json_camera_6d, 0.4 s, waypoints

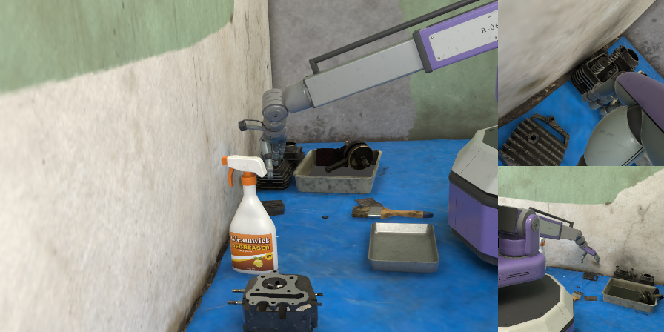R 54 8 1620, 4 96 27, -6 -27 96, 93, tips 15 -10 122, 21 103 119, 4 105 123, -13 105 119, -28 102 98. Camera 591, -7 -96 -28
{"arm": {"position": [0.054, 0.008, 1.620], "rotation": [-0.997, 0.058, -0.047, -0.061, -0.271, 0.961], "gripper": 0.093, "thumb": [0.015, -0.010, 0.122], "index": [0.021, 0.103, 0.119], "middle": [0.004, 0.105, 0.123], "ring": [-0.013, 0.105, 0.119], "little": [-0.028, 0.102, 0.098]}}

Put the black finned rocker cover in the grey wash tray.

{"arm": {"position": [0.047, 0.036, 1.631], "rotation": [-0.998, 0.070, 0.004, -0.016, -0.280, 0.960], "gripper": 0.093, "thumb": [0.015, -0.010, 0.122], "index": [0.021, 0.103, 0.119], "middle": [0.004, 0.105, 0.123], "ring": [-0.013, 0.105, 0.119], "little": [-0.028, 0.101, 0.098]}}
